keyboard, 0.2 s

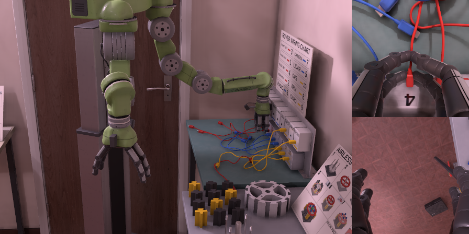R -152 621 1142, 0 100 0, 96 0 -29, 126, tips 18 -74 147, 18 74 147, -18 74 147, -18 -74 147. L 431 867 2047, 2 100 0, -7 0 100, 0, tips 18 3 144, 18 -4 145, -18 -12 146, -18 10 146. Base. Camera 918, 0 37 93, 100 -1 0

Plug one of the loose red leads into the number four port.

L> a1 f1
